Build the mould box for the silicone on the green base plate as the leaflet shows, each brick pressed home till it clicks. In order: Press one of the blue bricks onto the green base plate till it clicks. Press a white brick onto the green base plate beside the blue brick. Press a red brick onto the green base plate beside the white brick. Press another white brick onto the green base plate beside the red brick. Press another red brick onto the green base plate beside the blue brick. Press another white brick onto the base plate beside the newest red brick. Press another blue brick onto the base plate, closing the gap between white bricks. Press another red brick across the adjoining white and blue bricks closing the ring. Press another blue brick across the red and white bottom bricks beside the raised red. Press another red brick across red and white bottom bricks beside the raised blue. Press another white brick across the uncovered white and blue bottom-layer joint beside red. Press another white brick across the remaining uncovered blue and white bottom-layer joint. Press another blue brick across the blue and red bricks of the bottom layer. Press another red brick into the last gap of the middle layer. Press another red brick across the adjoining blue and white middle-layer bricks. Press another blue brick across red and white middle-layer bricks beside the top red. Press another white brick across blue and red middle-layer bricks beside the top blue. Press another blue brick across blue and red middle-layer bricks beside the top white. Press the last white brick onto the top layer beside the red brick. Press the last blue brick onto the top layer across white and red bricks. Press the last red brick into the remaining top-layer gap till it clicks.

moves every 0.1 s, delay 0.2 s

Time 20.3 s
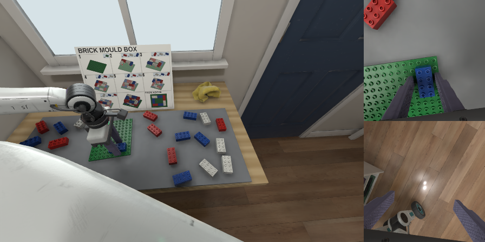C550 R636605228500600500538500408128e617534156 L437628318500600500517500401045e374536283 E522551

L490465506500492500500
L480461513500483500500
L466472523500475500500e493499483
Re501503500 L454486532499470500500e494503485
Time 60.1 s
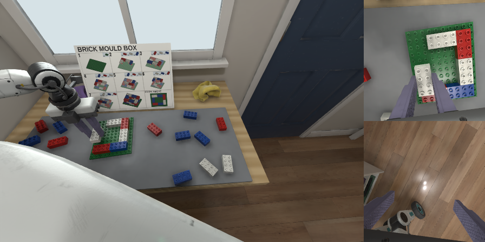C550 R636604228500600500538500408128e617533156 L416619327500600500599500516030e369532271 E522551

L499510498
L500509497
L501508498
L501506499
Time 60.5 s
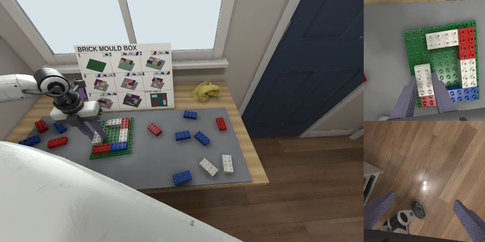C550 R636604228500600500538500408128e617533155 L416623327500600500599500516030e369532272 E522551

L503503500
L505502500
L503502500
L500503500
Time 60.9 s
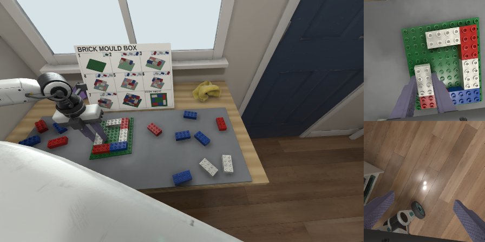C550 R636604228500600500538500408128e617533156 L416625326500600500599500516030e370533273 E522551

L499510500
L500516501
L500516501
hold
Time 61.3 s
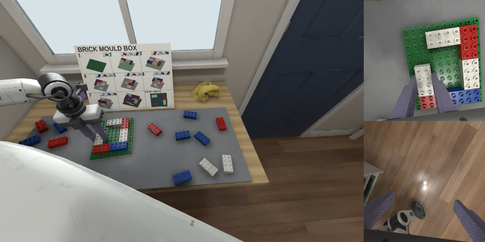C550 R635604229500600500538500408128e617533156 L416626327500600500599500516030e370533274 E522551

hold
L500508501
L499503501500500499515
L499502501
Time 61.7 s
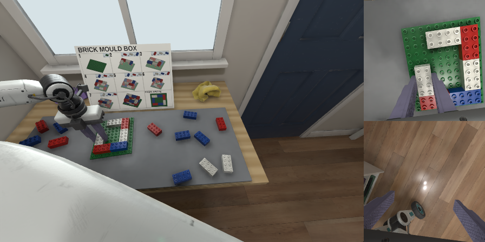C550 R635604229500600500538501408128e616533156 L416627327500600500599500516030e370533275 E522551

hold
hold
L500499500
L500491500500500500500
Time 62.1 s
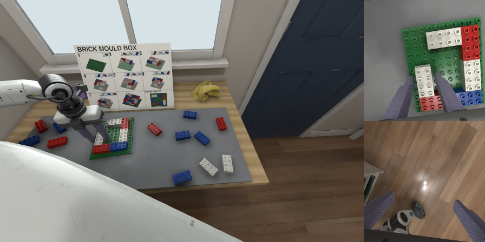C550 R636604228500600500538500408128e617533155 L416627327500600500599500517045e370533273 E522551

L499480501500499500500
L493470503500495500500
L485465505500491500500
L471471510499486500500e495500486
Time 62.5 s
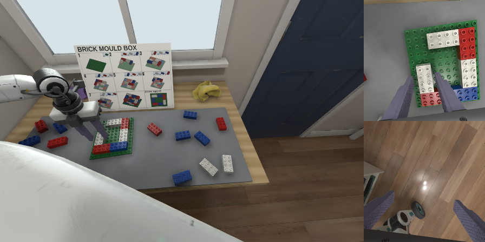C550 R636604228500600500538500408128e617533155 L415621327500600500598500518045e369532272 E522551

L457481514499482500500
L450492515500480500500
L448499513500479500500
L447501514500479501500
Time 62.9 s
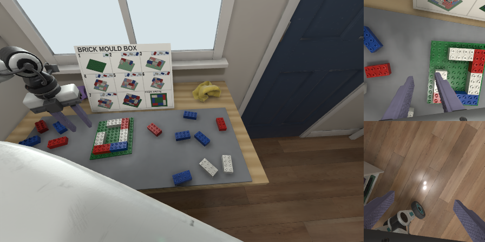C550 R636604228500600500538500408128e617533155 L401610332501600500592499540045e368532266 E522551

L448500515500480501500
L453501515500482501500
L459502514500486501500
L468503510501490501500
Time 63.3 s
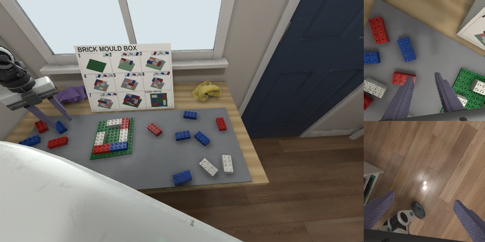C550 R636604228500600500538500408128e617533155 L378610338501600500575499566045e367531264 E522551

L477503507501494501500
L487502503
hold
hold
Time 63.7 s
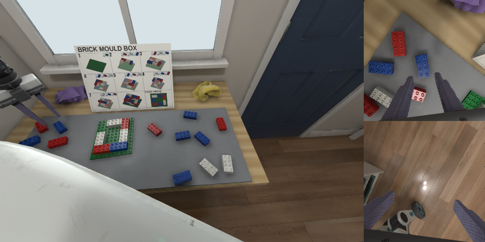C550 R636604228500600500538500408128e617533156 L365611342501600500565500576045e368531268 E522551

hold
L501510499500499500500
L502521499e500503503
L503527499e500505503
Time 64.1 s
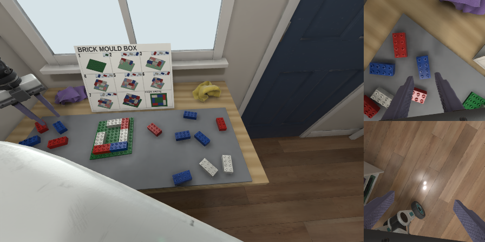C550 R636604228500600500538500408128e617533156 L365612342500600500565500576045e368531268 E522551

L502527499
L501523499
L500518499
L500512500
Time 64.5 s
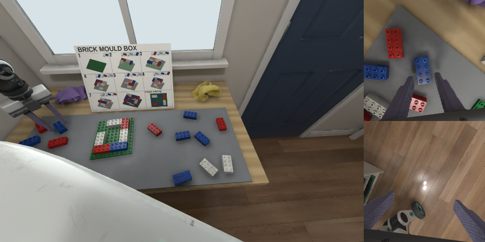C550 R636604228500600500538500408128e617533155 L366623341500600500565500576045e369533270 E522551

L500507499500500500460
L500503500500500500460
L500501500500500500460
hold
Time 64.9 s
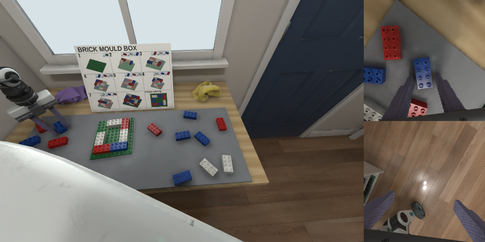C550 R636604228500600500538500408128e617533155 L366628341500600500565500576045e369533271 E522551

L500500500500500500460
L500500500500500500490
L500498500500500500490
L500488500500501500490
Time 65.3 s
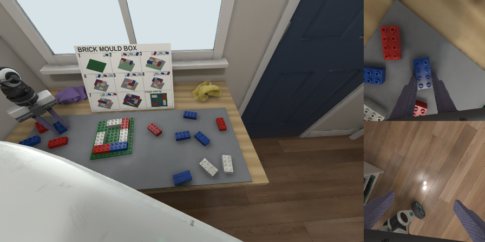C550 R636604228500600500538500408128e617533156 L366628341500600500565500576030e369533271 E522551

L502478500
L514472500500506500500
L528471500500512500500
L543481499499518500500
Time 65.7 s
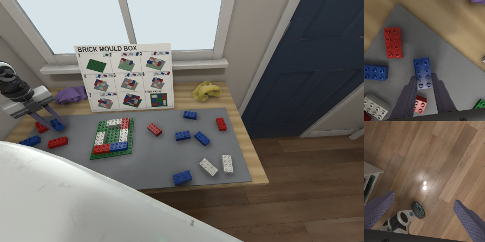C550 R636604228500600500538500408128e617533156 L367621341500600500566500575030e369532270 E522551

L554492497499523500500
L559499497500526500500
L560500498500526499500
L555503498499523499500
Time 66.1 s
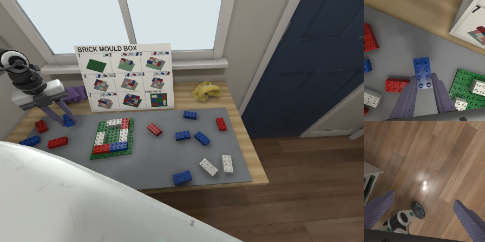C550 R636604228500600500538500408128e617533155 L387614340499600500585500552030e368532269 E522551

L547507498499519499500
L535510498500513499500
L524511498500508499500
L512507499500504500500
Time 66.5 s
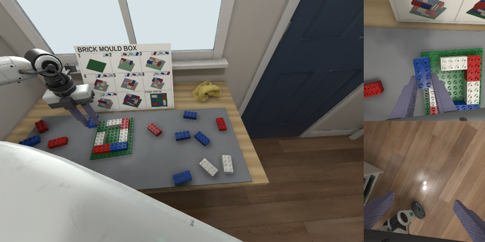C550 R636604228500600500538500408128e617533155 L409616339500600500598500522030e371533276 E522551

hold
L500500499
hold
hold
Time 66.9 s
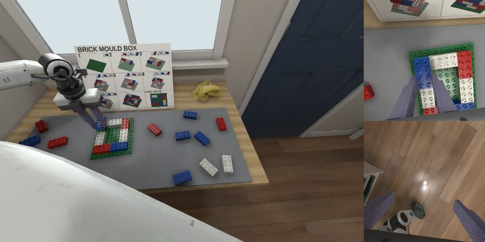C550 R636604228500600500538500408128e617533155 L414619339500600500599500517030e372534279 E522551

L499503501
L497506501
L498508500
L500509499
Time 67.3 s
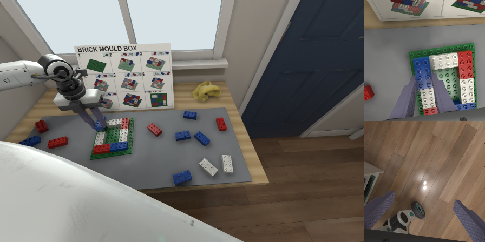C550 R636604228500600500538500408128e617533156 L414620339500600500599500517030e372534279 E522551

L502509498
L503508498
L502507499
L501507499
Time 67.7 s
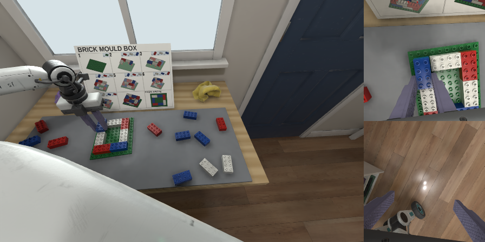C550 R636604228500600500538500408128e617533155 L414624338500600500599500517030e372535280 E522551

L500507499
L500507499
L499510499
L499513500
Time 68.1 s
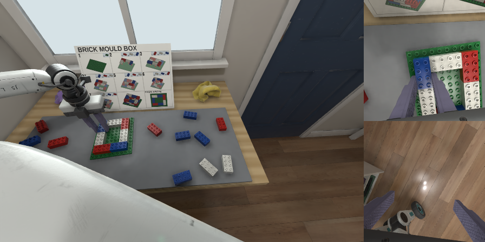C550 R636604229500600500538500408128e617533156 L414626338500600500599500517030e372535281 E522551

hold
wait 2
L499506500
L499503500499500500515
L499502500
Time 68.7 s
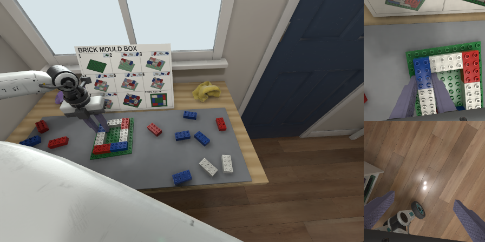C550 R635605229500600500538501408128e617533156 L414627339500600501599500517030e372535281 E522551

hold
hold
hold
hold
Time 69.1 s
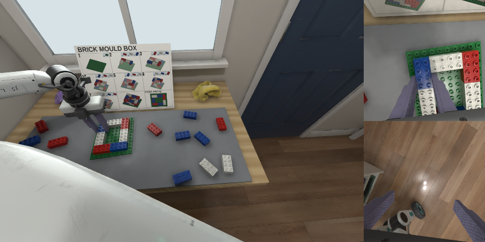C550 R636604228500600500538500408128e617533156 L414627338500600500599500517040e372535280 E522551

L500498500
L500491500
L500484501
L499483504
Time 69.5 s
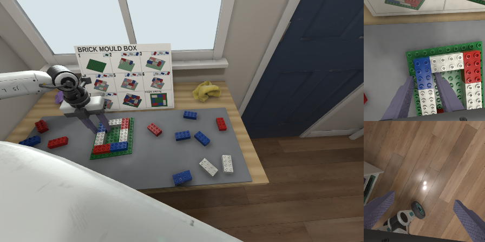C550 R636604228500600500538500408128e617533156 L414627338500600500599500517045e373535281 E522551

L499485507
L499491508
L499496508
L499499505
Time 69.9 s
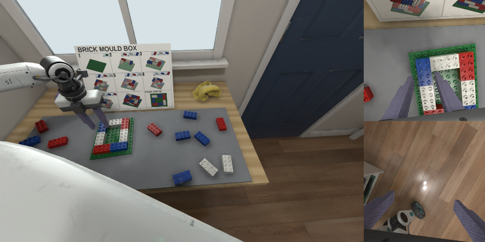C550 R636604228500600500538500408128e617533156 L414620340500600500599500517045e372534280 E522551

hold
hold
L500500500500500500462
hold
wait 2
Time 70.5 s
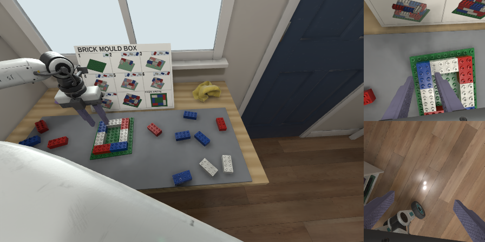C550 R636604228500600500538500408128e617533155 L413619342500600500599500517045e373535281 E522551

hold
hold
L500501500
L500506500
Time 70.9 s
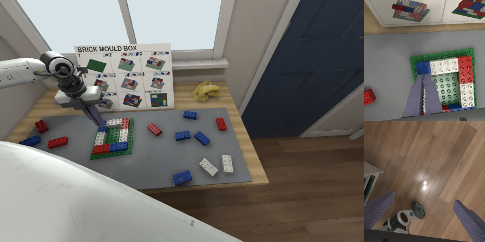C550 R636604228500600500538500408128e617533155 L413619342500600500599500517005e373535281 E522551

L500511500
L500512500
L500512500
L500512500
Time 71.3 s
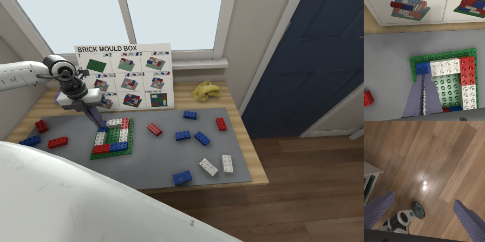C550 R636604228500600500538500408128e617533155 L413622342500600500599500517005e373535282 E522551

L499515500
L499516500
hold
hold
L499505500
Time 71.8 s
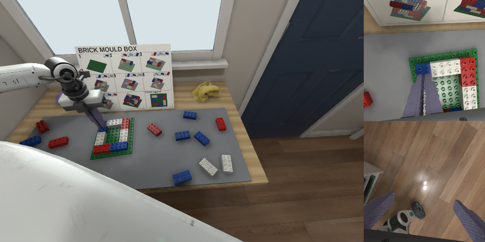C550 R635605229499600501538501408128e616533156 L413623343500600500599500517005e373535283 E522551

L499494500500500500540
L499483500500500500540
L498474500500500500540
L486474501500497500540
L470477502500493500531
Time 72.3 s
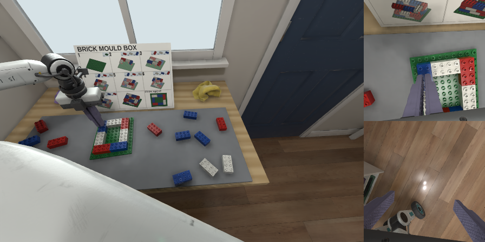C551 R636604228500600500538500408128e617533155 L413619342500600500599500517005e373535281 E522551

L456485502500490500500
L448493501500488500500
L445498501500487500500
L444500502500486500500
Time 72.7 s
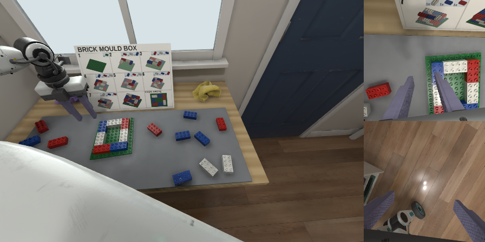C550 R636604228500600500538500408128e617533156 L401610343500600500597500526046e370532275 E522551

L443501502500485500500
L442501501500485501500
L443501501500485501500e499504500
L446500502500486501500
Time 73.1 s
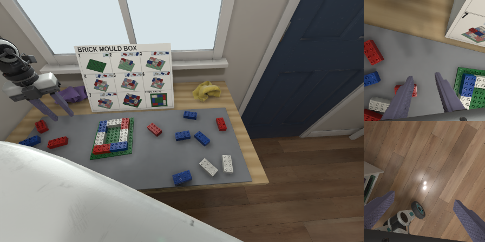C550 R636604228500600500538500408128e617533155 L377609344501600500589499546046e369530270 E522551

L451501502500488501500
L456503502500491501500
L465504502501494501500
L475504502501496501500
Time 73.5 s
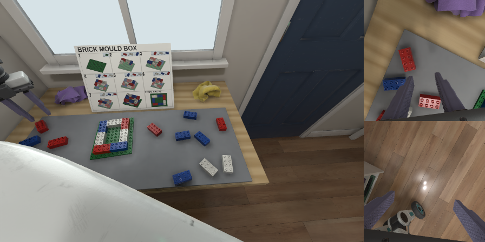C550 R636604228500600500538500408128e617533155 L353609344501600499577500563046e369532272 E522551

L486502501
hold
hold
hold
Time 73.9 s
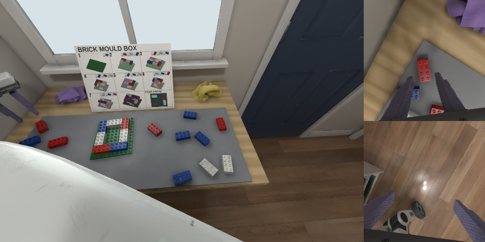C550 R636604228500600500538500408128e617533155 L342611345501600500573499569046e371533277 E522551

L500512499500499500500
L500523499
L500529500
L500529500
